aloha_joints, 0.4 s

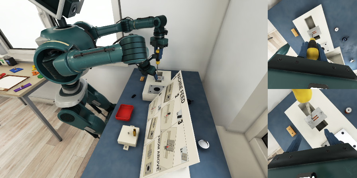R joints 103 18 -121 104 -113 40 -122, 483 22 103, 37 34 -86, 67 -74 0, 80. L joints 94 16 -83 71 91 -99 88, 536 58 232, 0 0 -100, 53 -85 0, 29. Torso joints 375. Base. Camera 316 -705 577, 4 79 -62, 99 -10 -7
[1.638, 0.271, -1.444, 1.243, 1.585, -1.725, 1.532, 0.26, 1.796, 0.306, -2.119, 1.812, -1.969, 0.698, -2.128, 0.73, 0.375, 0.000, 0.000, 0.000]

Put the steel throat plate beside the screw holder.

[1.636, 0.232, -1.447, 1.169, 1.577, -1.722, 0.506, 0.00, 1.792, 0.305, -2.121, 1.811, -1.974, 0.697, -2.126, 0.73, 0.376, 0.000, 0.000, 0.000]
